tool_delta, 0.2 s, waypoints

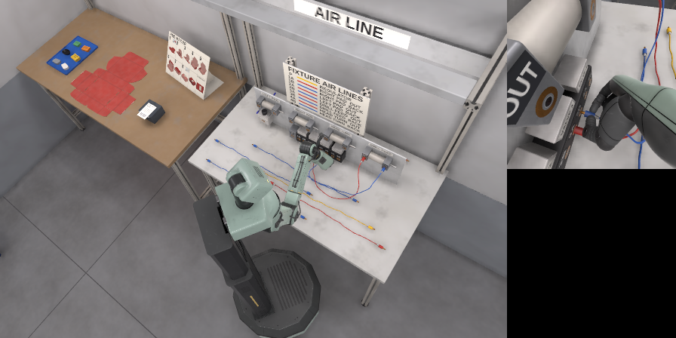R 118 1879 1137, -4 79 61, 69 47 -56, 1, tips 23 41 128, 24 67 131, 8 54 75, -13 52 67. Base. Camera 1925, -13 86 50, 99 15 0

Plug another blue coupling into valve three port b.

R502499500500500500499t501509496i502492496m500500500r500500500 B500500500
